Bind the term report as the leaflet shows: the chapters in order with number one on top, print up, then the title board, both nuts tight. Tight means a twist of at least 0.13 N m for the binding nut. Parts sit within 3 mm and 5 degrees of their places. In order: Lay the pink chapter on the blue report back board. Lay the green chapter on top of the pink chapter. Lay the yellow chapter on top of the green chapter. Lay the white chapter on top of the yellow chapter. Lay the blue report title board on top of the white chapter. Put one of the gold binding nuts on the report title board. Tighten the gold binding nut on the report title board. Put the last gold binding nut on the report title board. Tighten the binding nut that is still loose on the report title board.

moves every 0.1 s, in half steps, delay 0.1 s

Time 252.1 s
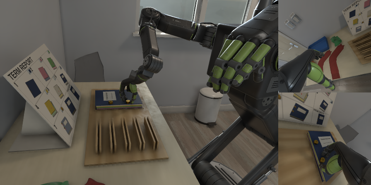C525 R492601451500600500421500562028t515525624i524568626m506568625r490540566l478539560e512515501 L548528337501600500592499539096t515512623i521394624m504394625r487393622l472396602e619529317

hold
R502498502
hold
Rt500504500i500496500m500497500
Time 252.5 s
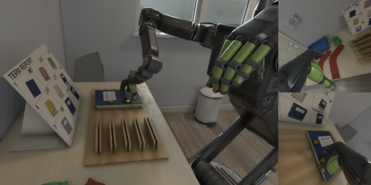C525 R492601451500600500423500564028t515525624i524568626m506568625r490540566l478539560e512515501 L548529337501600500592499539096t515512623i521394624m504394625r487393622l472396602e619529317

R501500504t500505500i500495500m500495500
R501502504t500505500i500494500
R503504504t500504500i500494500m500495500
R503504504t500504500m500495500
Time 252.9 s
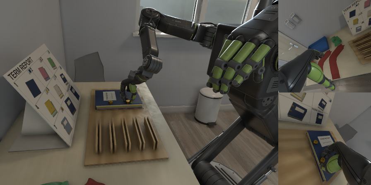C525 R492602451500600500423500564018t515530624i524563626m506564625r490540566l478539560e512515501 L548529337501600500592499539096t515512623i521394624m504394625r487393622l472396602e619529317

Rt500504500
Rt501509497i499494498m500496498r500500499l501500499
Rt502518494i498490496m500492496r500500497l501500497
R500504502t500501500i500499499m500499500r500499500l501500500
